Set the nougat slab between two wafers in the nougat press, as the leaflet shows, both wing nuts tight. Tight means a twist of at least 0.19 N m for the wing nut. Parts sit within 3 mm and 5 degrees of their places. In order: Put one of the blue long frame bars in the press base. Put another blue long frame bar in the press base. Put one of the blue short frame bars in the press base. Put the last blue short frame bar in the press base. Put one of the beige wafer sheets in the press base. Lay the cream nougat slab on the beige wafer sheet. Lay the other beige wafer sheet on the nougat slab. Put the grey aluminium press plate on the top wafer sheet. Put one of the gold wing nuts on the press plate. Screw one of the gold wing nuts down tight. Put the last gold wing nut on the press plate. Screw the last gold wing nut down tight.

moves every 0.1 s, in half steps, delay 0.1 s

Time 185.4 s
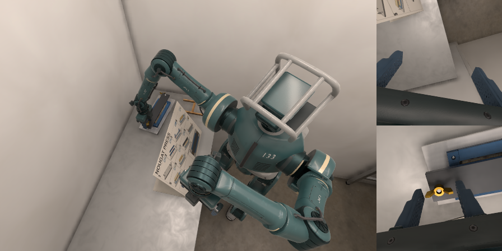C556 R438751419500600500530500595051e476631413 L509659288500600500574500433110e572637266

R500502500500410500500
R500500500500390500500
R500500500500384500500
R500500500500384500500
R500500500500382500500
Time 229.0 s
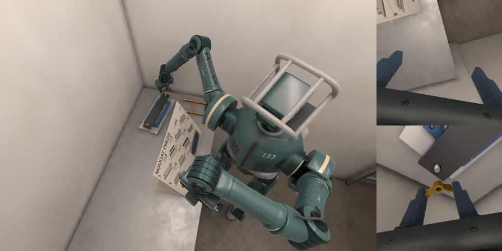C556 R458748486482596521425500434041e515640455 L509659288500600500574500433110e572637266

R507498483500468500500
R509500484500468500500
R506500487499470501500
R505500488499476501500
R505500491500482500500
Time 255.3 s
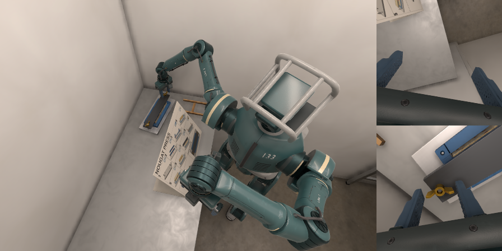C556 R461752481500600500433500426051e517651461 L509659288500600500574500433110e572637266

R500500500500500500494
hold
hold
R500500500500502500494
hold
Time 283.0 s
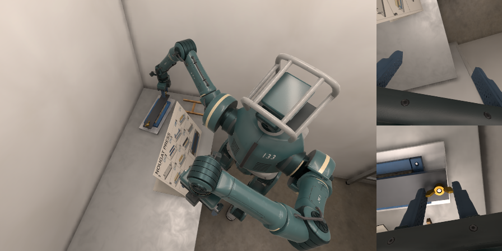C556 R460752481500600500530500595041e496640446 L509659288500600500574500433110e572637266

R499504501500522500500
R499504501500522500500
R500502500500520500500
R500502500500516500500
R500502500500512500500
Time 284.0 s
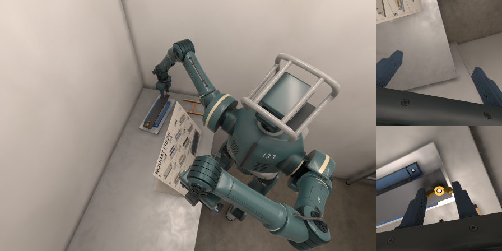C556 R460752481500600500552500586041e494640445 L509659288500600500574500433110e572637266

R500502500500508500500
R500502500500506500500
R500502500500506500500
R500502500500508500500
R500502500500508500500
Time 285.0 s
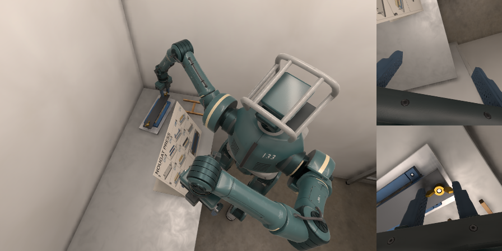C556 R460752481500600500567500574041e492640443 L509659288500600500574500433110e572637266

hold
hold
R500502500500502500515
R500502500500502500510
R501502499
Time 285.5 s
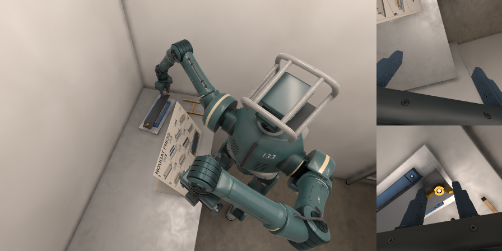C556 R460752481500600500570500572051e492640443 L509659288500600500574500433110e572637266

hold
R501500501500498500500
R500500503500488500500
R499500501500468500500
R499500499500432500500
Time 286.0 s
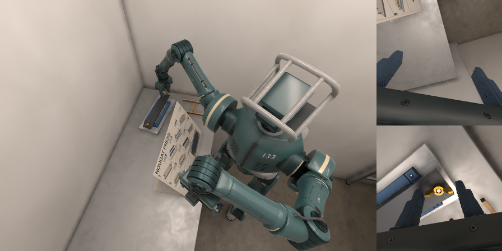C556 R461752481500600500562500578051e493640444 L509659288500600500574500433110e572637266

R499500499500402500500
R500500500500388500500
R501500501500384500500
R501500499500382500500
R501500499500384500500
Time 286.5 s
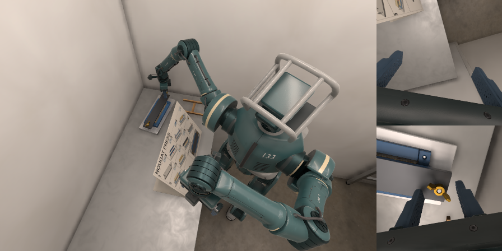C556 R461752480500600500470500596051e501642450 L509659288500600500574500433110e572637266

R500500500500384500500
R499500501500384500500
R499500501500384500500
R499500501501384499500
R500500500501384499500
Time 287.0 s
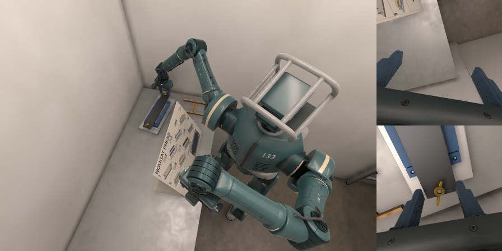C556 R461752481500600500403500523051e510646456 L509659288500600500574500433110e572637266

R499500499499382499500
R500500500499384499500
R500500500500390500500
R500500500500418500500
R499500499500450500500
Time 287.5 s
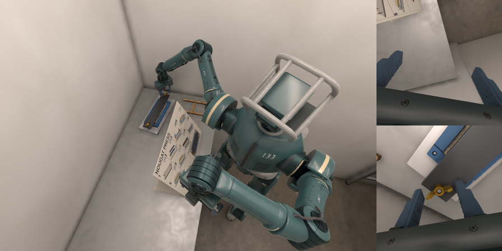C556 R461752481500600500425500433051e517651461 L509659288500600500574500433110e572637266

R500498500500478500500
hold
hold
R500502500500500500460
R500502500500500500460
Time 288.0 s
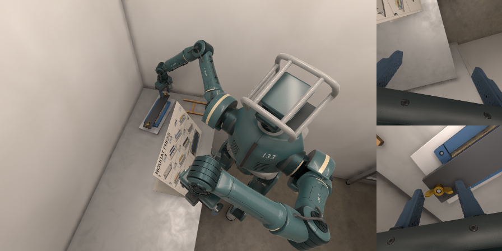C556 R461752481500600500432500426046e517652461 L509659288500600500574500433110e572637266

R500500500500500500460
R499500499500502500490
R499500499500500500490
R499500499500500500490
R499500499500502500500
R499500499500504500500
R500502497500508500500
R500500497500512500500
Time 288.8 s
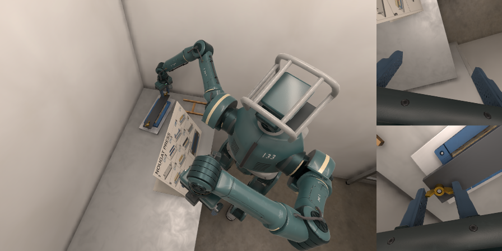C556 R461752481500600500431500428041e517652461 L509659288500600500574500433110e572637266

R499500499500512500500
R499500499499512499500
R499500499500512500500
R499500499500512500500
R500500497500512500500
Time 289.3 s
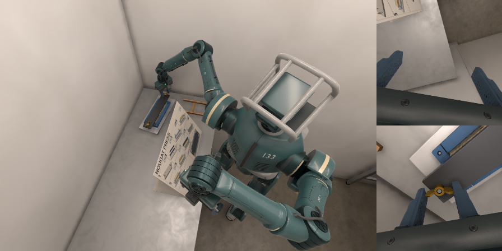C556 R461752481500600500425500434041e517651461 L509659288500600500574500433110e572637266

R497500497500512500500
R497500497500512500500
R497500497500512500500
R498500496500512500500
R500500497499512501500
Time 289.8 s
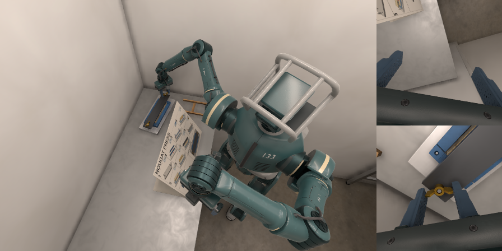C556 R461752481500600501420501440041e516650460 L509659288500600500574500433110e572637266

R500500497499510501500
R499500499500512500500
R499500499500512500500
R499500499500512500500
R499500499500512500500
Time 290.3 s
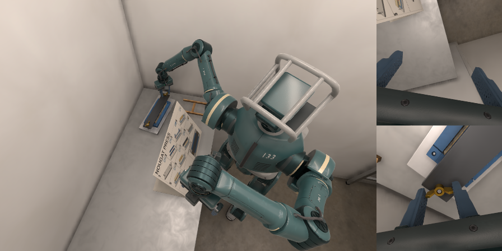C556 R461752481500600501415500447041e515650460 L509659288500600500574500433110e572637266

R499500499500512500500
R497500500500512500500
R497500500500512500500
R499500499500512500500
R499500499499510501500
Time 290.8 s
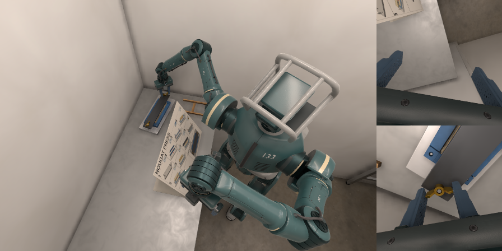C556 R461752481500600501411501455041e515649459 L509659288500600500574500433110e572637266

R499500499499510501500
R499500499500512500500
R499500499500512500500
hold
hold
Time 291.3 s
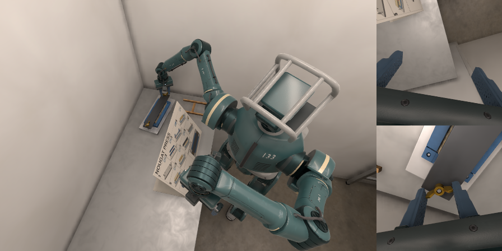C556 R461752481500600500407500463041e514649459 L509659288500600500574500433110e572637266

R499500499500502500514
hold
hold
hold
R501496501
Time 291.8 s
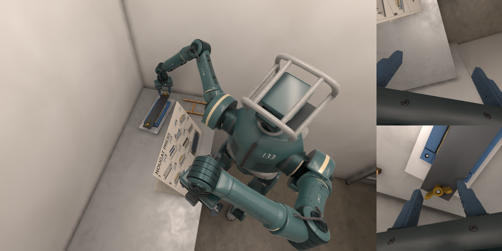C556 R461752480500600500407500463055e514649459 L509659288500600500574500433110e572637266

R501482501
R501466499500500500505
R503448497500498500500
R502436491499494499515
R501430477497486497500
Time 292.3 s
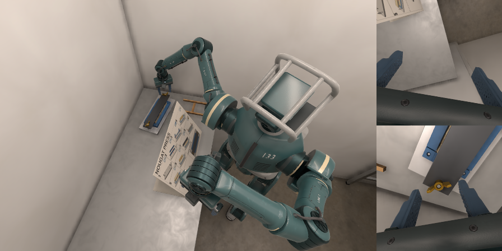C556 R461744480500600500407500463064e518644457 L509659288500600500574500433110e572637266

R499430465497478497514
R497442455496472496500
R494456452496470496515
R494468449496468496500
R495476448496468496513
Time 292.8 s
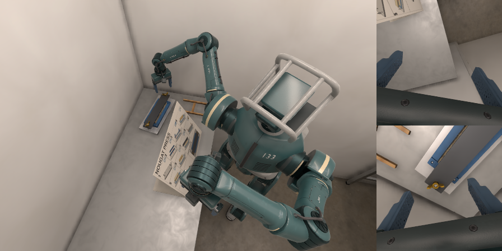C556 R460729470503600498418502443094e522637454 L509659288500600500574500433110e572637266

R495482445494468495500
R494486447494468495508
R491492450494468498500
R491494452494470498500
R493496459494474498500
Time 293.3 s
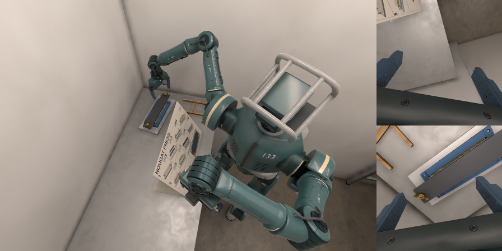C556 R459725457508600495437501422110e521636454 L509659288500600500574500433110e572637266

R496498465496478496500
R497498473496484499500
R497498482497488500500
R499498492
hold
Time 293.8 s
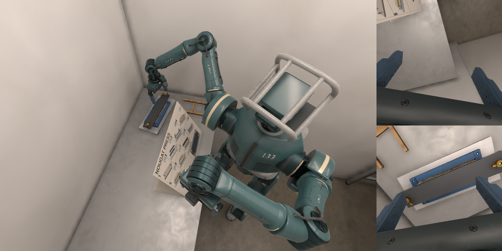C556 R458724449510599494451499413110e520637454 L509659288500600500574500433110e572637266

hold
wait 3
R500502500
hold
R500502500
hold
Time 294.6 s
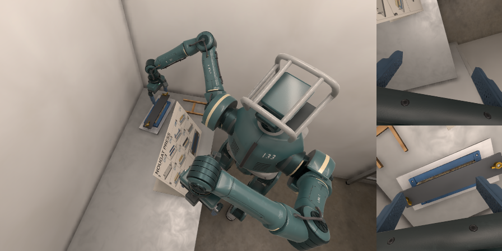C556 R458724449510599493451499413110e520637454 L509659288500600500574500433110e572637266

hold
hold
hold
hold
hold
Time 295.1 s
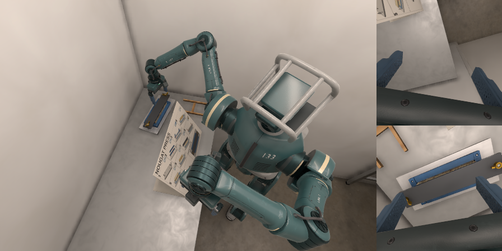C556 R458724449510599493451499413110e520637454 L509659288500600500574500433110e572637266

hold
hold
hold
hold
hold
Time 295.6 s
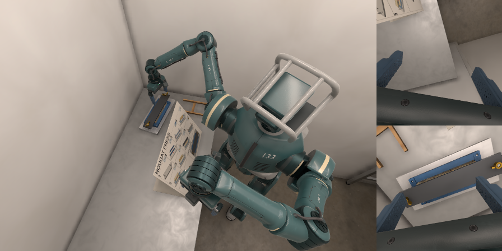C556 R458724449510599493451499413110e520637454 L509659288500600500574500433110e572637266

done
